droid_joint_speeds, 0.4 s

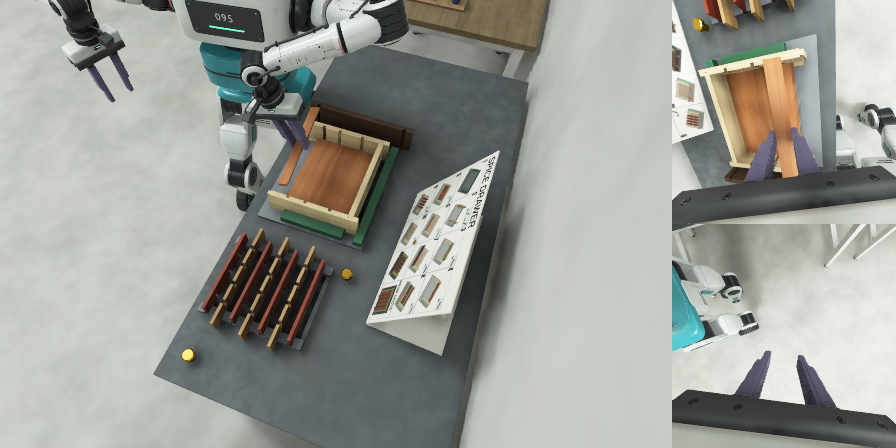R joints 117 68 -92 127 -68 102 1, 328 -272 198, 0 0 -100, 87 -50 0, 47. L joints -52 139 59 121 111 -91 63, 350 245 145, -8 30 -95, -12 -95 -29, 27. Torso joints 363. Base. Camera 1073 516 1021, -49 -11 -86, -23 97 0

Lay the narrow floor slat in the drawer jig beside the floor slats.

[0.00, 0.00, 0.00, 0.00, 0.00, 0.00, 0.00, 0.63, -0.12, 0.30, -0.03, -0.07, 0.01, 0.06, 0.17, 1.00, 0.000, 0.000, 0.000, 0.000]
